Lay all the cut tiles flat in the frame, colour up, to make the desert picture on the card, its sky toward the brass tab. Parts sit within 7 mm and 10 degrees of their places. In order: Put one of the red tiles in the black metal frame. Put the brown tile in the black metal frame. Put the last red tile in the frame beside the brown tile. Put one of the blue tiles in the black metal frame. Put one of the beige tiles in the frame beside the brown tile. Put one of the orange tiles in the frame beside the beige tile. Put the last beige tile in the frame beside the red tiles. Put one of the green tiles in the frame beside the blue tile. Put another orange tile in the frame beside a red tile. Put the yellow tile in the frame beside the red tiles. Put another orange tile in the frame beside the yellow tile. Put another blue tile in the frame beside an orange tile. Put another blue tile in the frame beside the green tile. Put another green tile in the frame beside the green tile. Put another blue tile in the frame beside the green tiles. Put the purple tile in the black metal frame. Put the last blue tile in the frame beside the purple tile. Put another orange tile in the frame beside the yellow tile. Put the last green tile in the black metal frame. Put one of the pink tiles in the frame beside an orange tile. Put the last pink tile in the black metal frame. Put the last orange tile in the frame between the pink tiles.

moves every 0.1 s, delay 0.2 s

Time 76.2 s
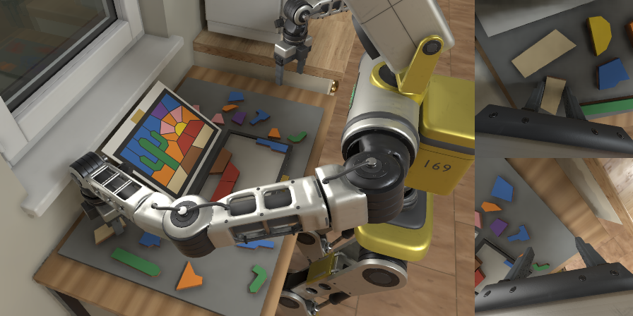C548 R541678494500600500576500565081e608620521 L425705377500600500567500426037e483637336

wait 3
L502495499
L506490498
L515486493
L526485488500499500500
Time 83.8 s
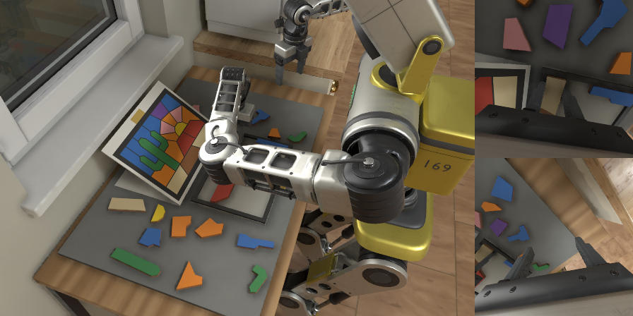C548 R541678494500600500576500565081e608620521 L498702452500600500594500467034e495643379

hold
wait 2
L500493500
L500486499
L499484491500498500500
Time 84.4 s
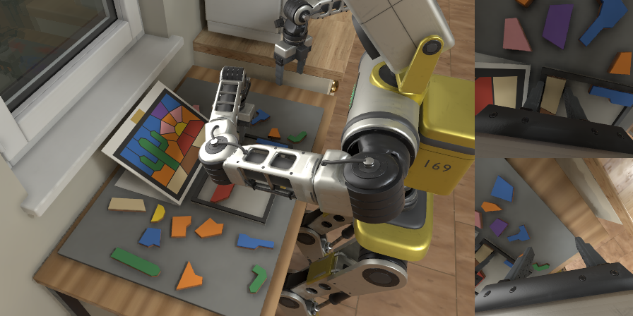C548 R541678494500600500576500565081e608620521 L498702451500600500594500467040e495643379

L497487481500495500500
L495490475500489500500
L494493474500484500503
L493495473500482500500
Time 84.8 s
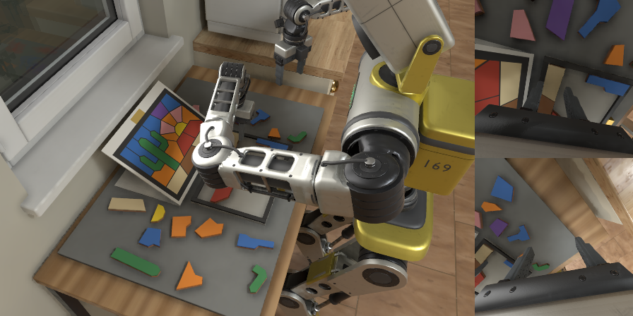C548 R541678494500600500576500565081e608620521 L498695446500600500596500472040e492641375

L493496473500481500500
L492496474499481499500
L492497476499481499505
L493498477500481500500
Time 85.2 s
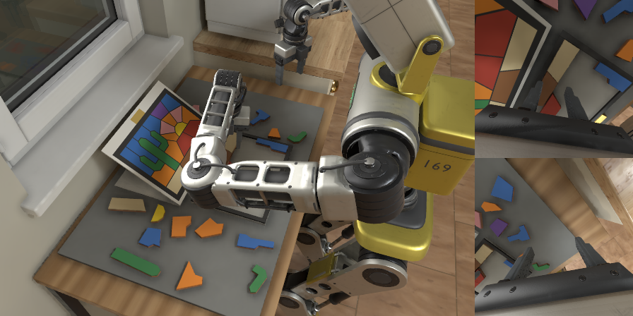C548 R541678494500600500576500565081e608620521 L495693435499600501600501499043e487642364

L493498477500481500500
L492498477499481500500
L492499478499481500505
L492499479500481500500
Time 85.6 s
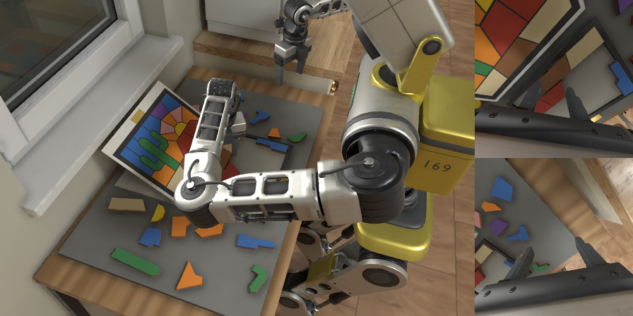C548 R541678494500600500576500565081e608620521 L492692425500600500596500527048e486643354

L492499479500481500500
L491500478500481500500
L491500479500481500505
L491500479500481500500
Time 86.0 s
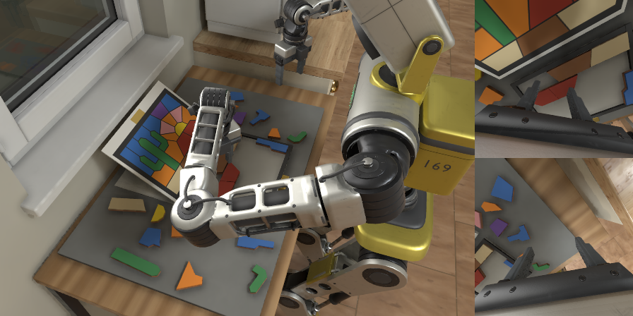C548 R541678494500600500576500565081e608620521 L488692415500600500584500554053e485644345

L492500480500481499500
L492501480500481499500
L491502479499482500505
L490502479499482500500
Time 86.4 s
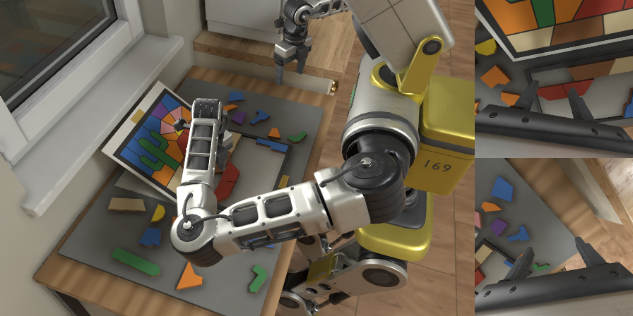C548 R541678494500600500576500565081e608620521 L485692406500600501566499576058e486644335

L490501479500481500500
L489502479500481500500
L488504478500481500505
L487505478500481500500
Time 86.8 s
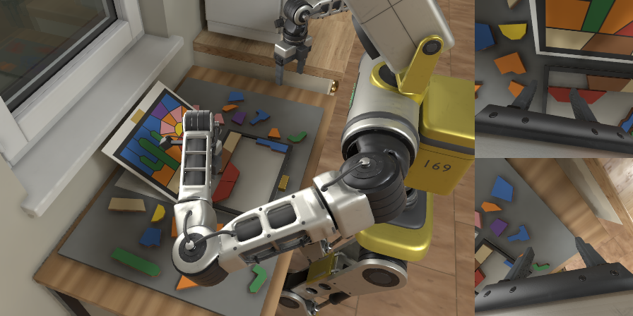C548 R541678494500600500576500565081e608620521 L480692397500600500542500591063e488645327

L487505478500481500500
L485505477500481500500
L484506477500482500500
L485507480500485500500
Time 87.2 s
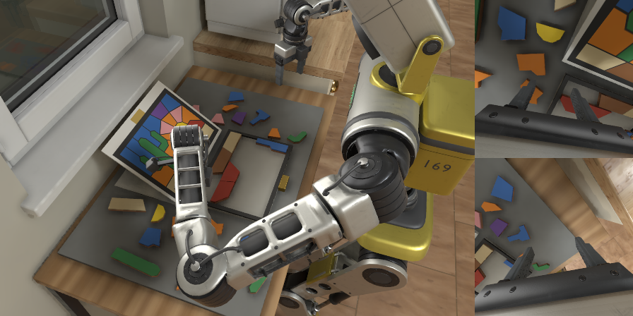C548 R541678494500600500576500565081e608620521 L475694388500600500515500599068e490645318

L487507484500489500505
L489507486499494500500
L490508487499498500497
L492509492
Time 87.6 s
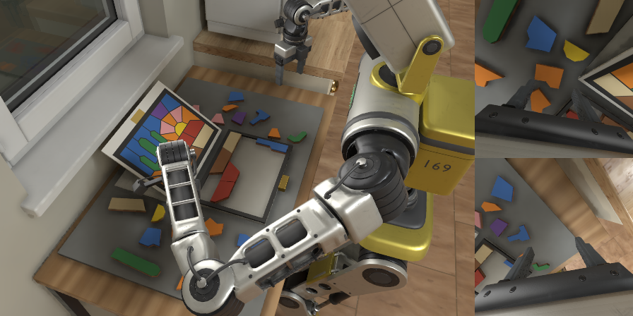C548 R541678494500600500576500565081e608620521 L469697379500600500494500600073e493645312

L496507496
L499504499
hold
hold
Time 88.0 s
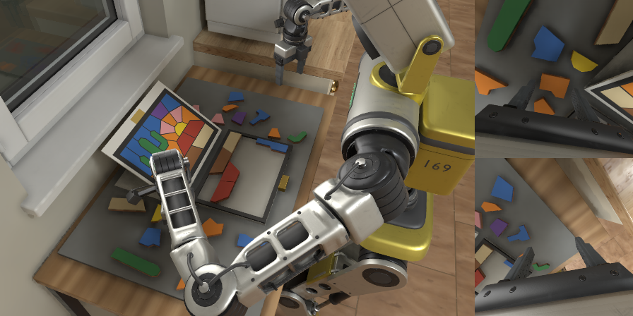C548 R541678494500600500576500565081e608620521 L466700376500600500494500600070e494645310

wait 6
L500501500
L499503500
L499505500
L500506500
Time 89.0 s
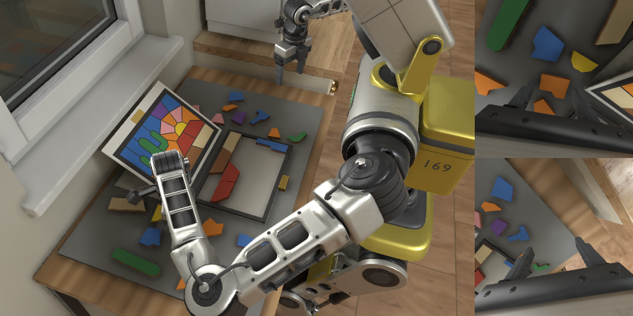C548 R541678494500600500576500565081e608620521 L466701376500600500494500600070e494645310

L501505500
L501504500
L500504500
hold
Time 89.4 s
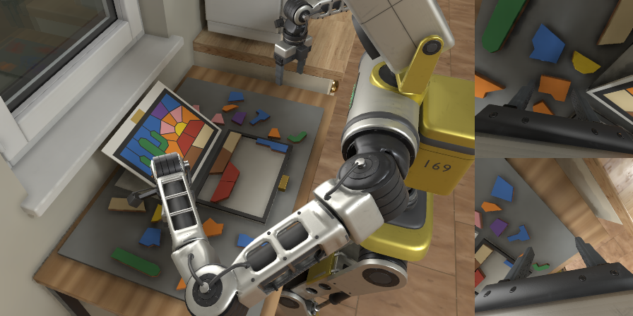C548 R541678494500600500576500565081e608620521 L466703376500600500494500600070e495646310

L500502500
hold
hold
L500500500501500500497
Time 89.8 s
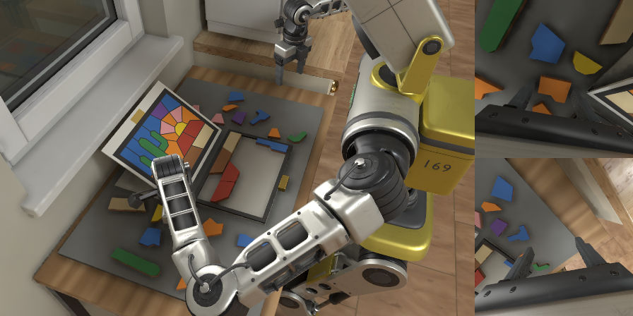C548 R541678494500600500576500565081e608620521 L466704376500600500494500600070e495646310

hold
L500500500500500500497
L500500500500500500497
L500500500500500500497
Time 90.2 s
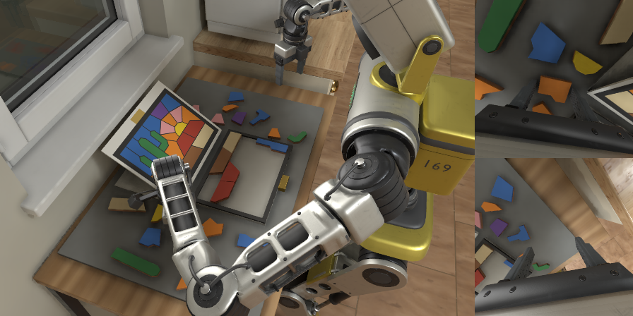C548 R541678494500600500576500565081e608620521 L466704376500600501494499600066e495646310

L500500500500500500497
L500500500500500500497
L500500500500500500497
L500500500500500500497
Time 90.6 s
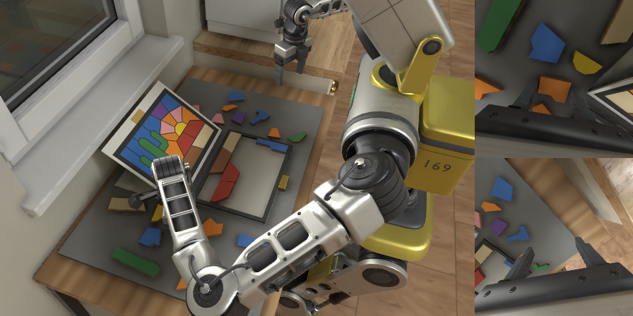C548 R541678494500600500576500565081e608620521 L466704376500600500494500600060e495646310

L500500500500500500497
L500500500500500500497
hold
L500500500500500500497
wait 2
L500493500
L502486502
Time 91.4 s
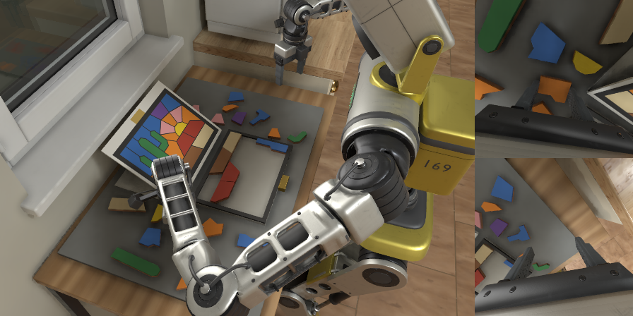C548 R541678494500600500576500565081e608620521 L466704376500600500494500600056e495646310

L509481510500501500500
L518481519500502500500
L525484528500504500500
L529488533500506500500
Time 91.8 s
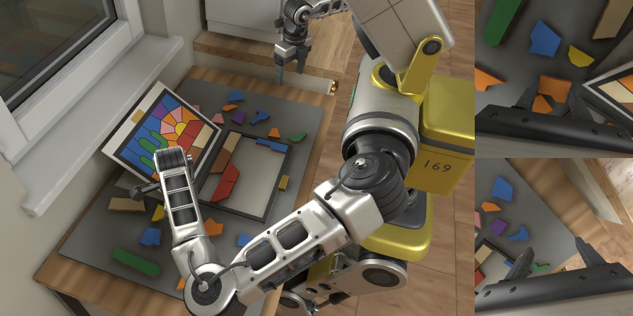C548 R541678494500600500576500565081e608620521 L469698379500600501495499600056e494645310

L530493536500507500500
L528496538500507500500
L528497539500508500500
L527497540500508500500
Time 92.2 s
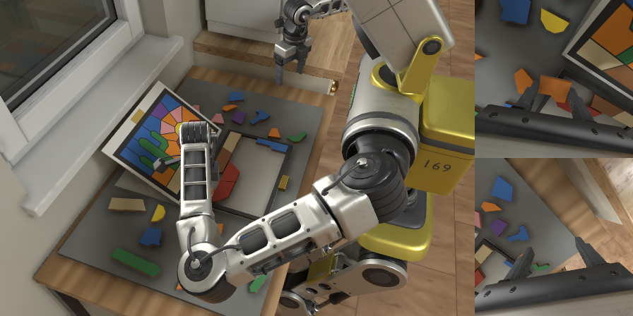C548 R541678494500600500576500565081e608620521 L481694394500600501504499600056e490647320

L526498540500508500500
L524499540500508499500
L523500541500508499500
L522501542500508500500
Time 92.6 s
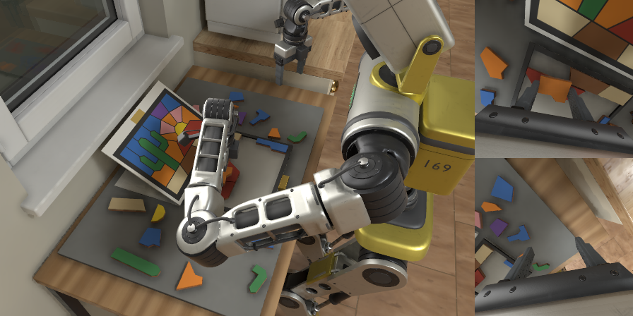C548 R541678494500600500576500565081e608620521 L492693411500600500515500599056e488649337

L521502543501508500500
L520504543501508500500
L518504543501507500500
L515505541500505500500
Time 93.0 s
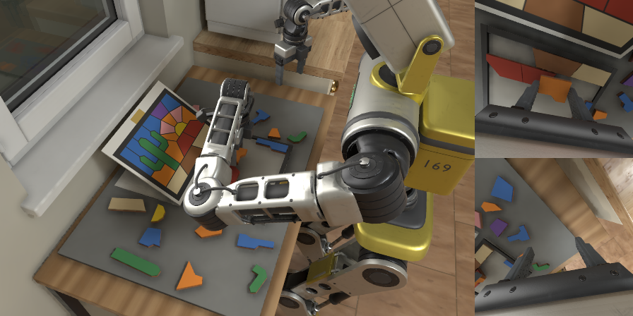C548 R541678494500600500576500565081e608620521 L501694429501600500527500596056e489650357

L510506531
L507507521501501501500
L503507511
L502506506
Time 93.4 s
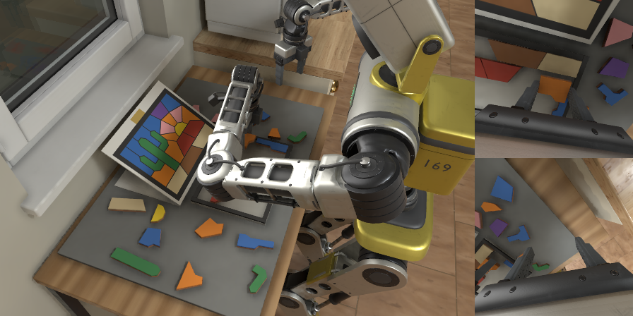C548 R541678494500600500576500565081e608620521 L507696445501600500533500594056e494649373

L500504502
hold
hold
hold
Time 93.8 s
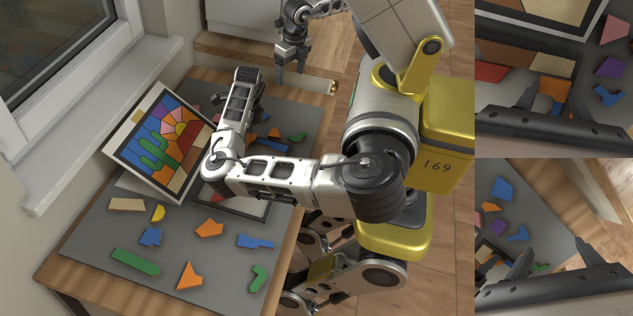C548 R541678494500600500576500565081e608620521 L507698447500600501533500594056e496650376

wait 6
L500500499
L500501499499500499500
L500502499
L500501499500500500500
L500501499
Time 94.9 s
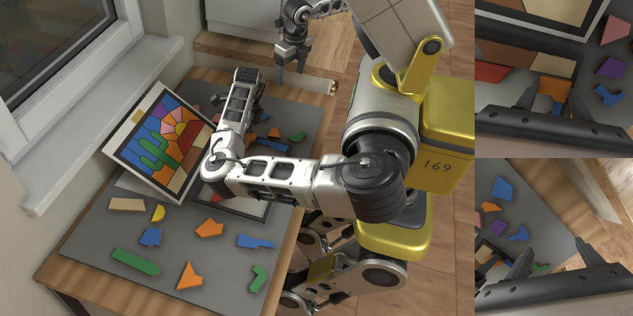C548 R541678494500600500576500565081e608620521 L507698447500600501533499594056e496650376

L500501500
L500501501
hold
hold
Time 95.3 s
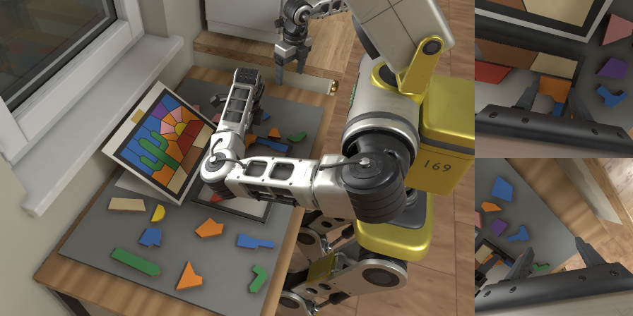C548 R541678494500600500576500565081e608620521 L507699446500600500533500594056e496650375

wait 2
L500501500
L500503500
L500504500
L500504500
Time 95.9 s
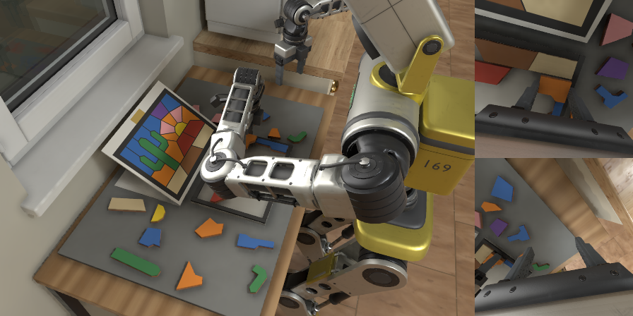C548 R541678494500600500576500565081e608620521 L507700447500600500533500594056e496650376

L500503499
L500503499
L500503499
hold
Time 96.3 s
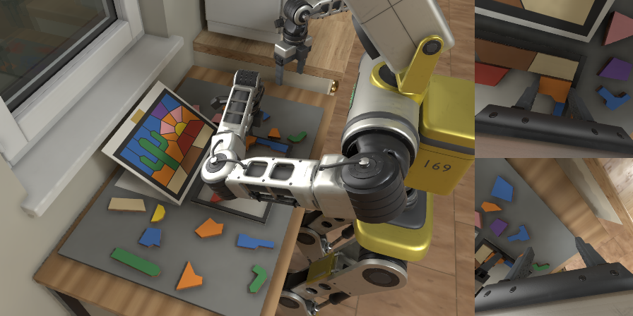C548 R541678494500600500576500565081e608620521 L507701447500600500533500594056e496651375

L500501500
hold
L500500501
L499500502
hold
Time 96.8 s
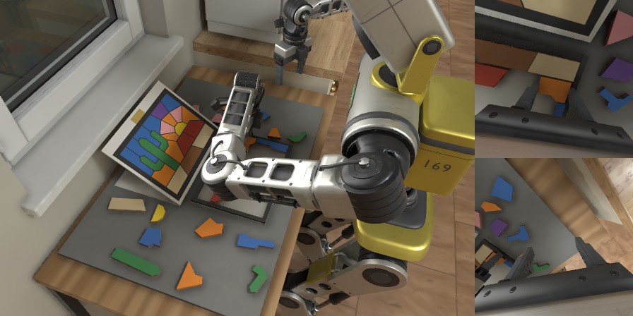C548 R541678494500600500576500565081e608620521 L507702446500600500533500594056e496651375

L500500501
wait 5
L500500501
hold
L499500501
